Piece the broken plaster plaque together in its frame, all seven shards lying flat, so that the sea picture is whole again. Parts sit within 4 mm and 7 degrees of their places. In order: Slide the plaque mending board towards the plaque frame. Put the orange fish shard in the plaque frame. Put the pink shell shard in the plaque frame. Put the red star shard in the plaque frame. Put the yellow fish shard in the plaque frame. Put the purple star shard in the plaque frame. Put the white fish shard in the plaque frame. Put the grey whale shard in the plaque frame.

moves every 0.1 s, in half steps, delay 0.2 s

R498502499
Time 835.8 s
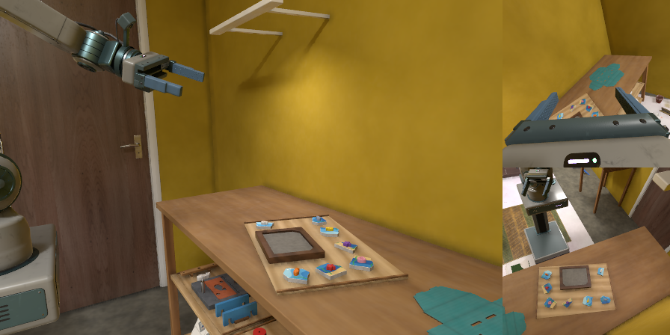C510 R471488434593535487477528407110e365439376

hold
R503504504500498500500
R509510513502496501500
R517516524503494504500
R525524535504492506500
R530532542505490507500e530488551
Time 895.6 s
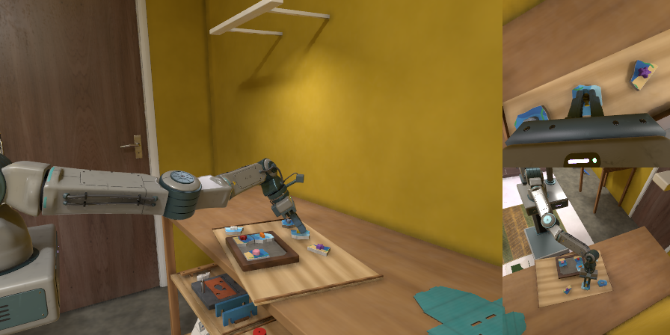C510 R540601515552586499498500400012e455549446

R488426483e520454474
R483420471
R478430464500500500500
R475444461
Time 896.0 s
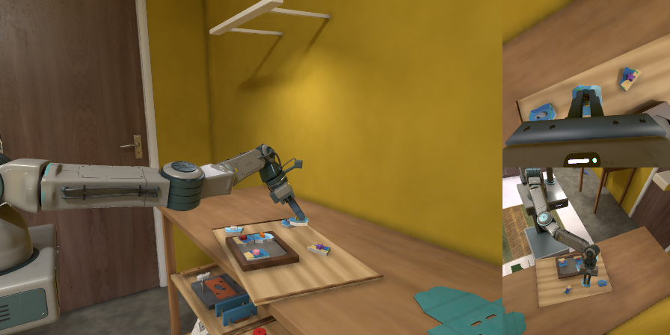C510 R538587513552585499497500400012e458543441

R479466467
R485478477
R492492489
R496498496
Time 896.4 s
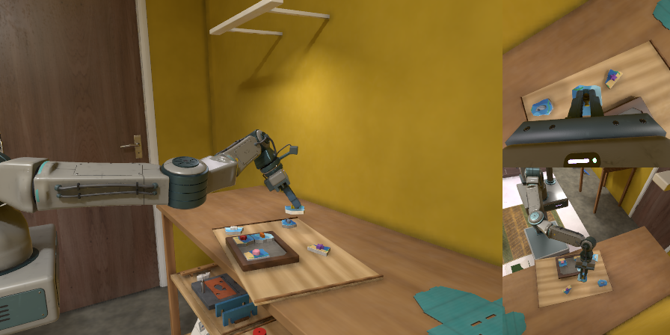C510 R534577506552585499498500400012e463538430

hold
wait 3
R499502502
hold
hold
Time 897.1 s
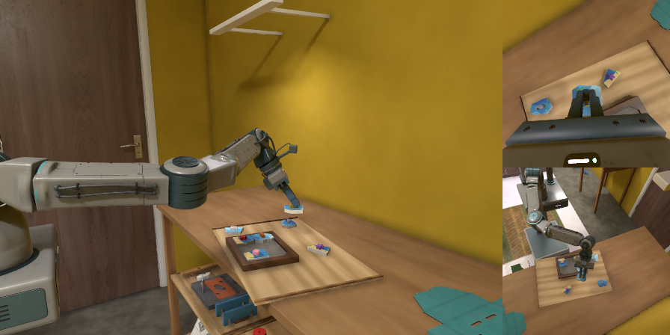C510 R534576505552585499498500400012e463538429

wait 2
R497498501500498500500
R500492509501494498500
R501484521500488496500
R501478534501482494500e497472519
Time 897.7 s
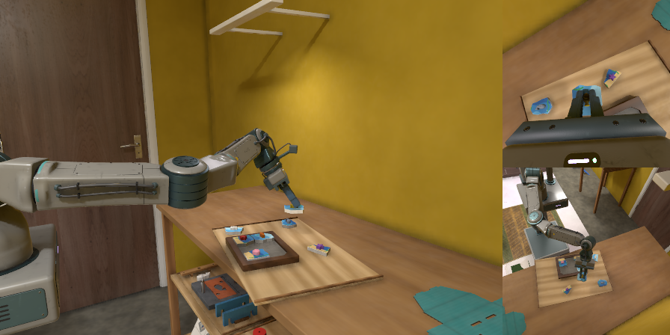C510 R534576506552585499498500400012e463538429

R501472547500474491500e496458521
R500464558501466489500
R494462564504460488500
R489464566505456487500
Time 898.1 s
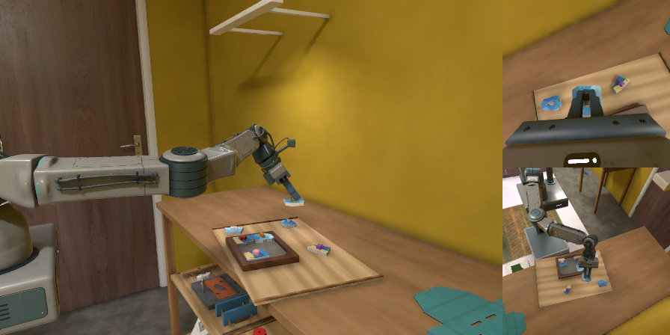C510 R535571514556583507513500401012e463533431

R486466563506454483500
R482474554508452484500
R481482542510454485500e498386472
R481486529510456485500e490340475
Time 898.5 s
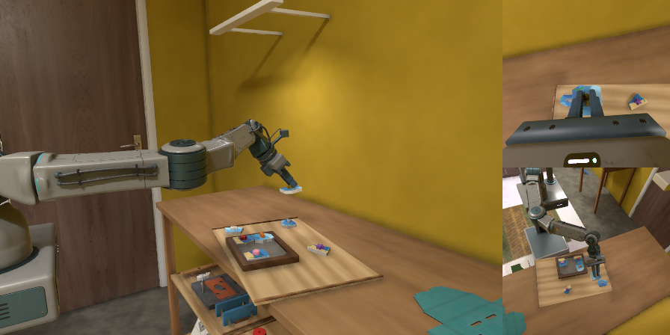C510 R534564527558577527542500409012e463529432

R487486507513458484500e482348473
R488498487513462488500e482412469
R492490480513466488500e486434470
R496488469513470488500e484436474
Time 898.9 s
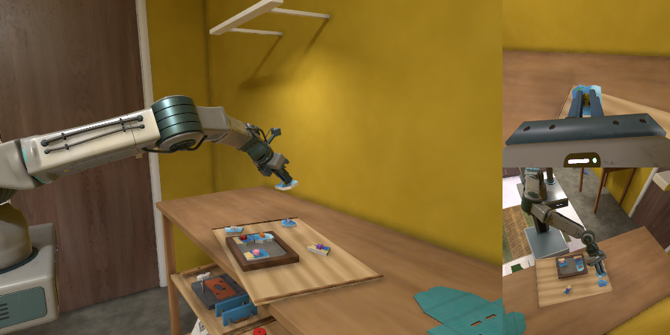C510 R530562533555568550568499426012e461507426

R500486455514474489500e481436475
R507480441514478489500e481442470
R509476428513482491500e493468447
R508474430513486493500e502490434
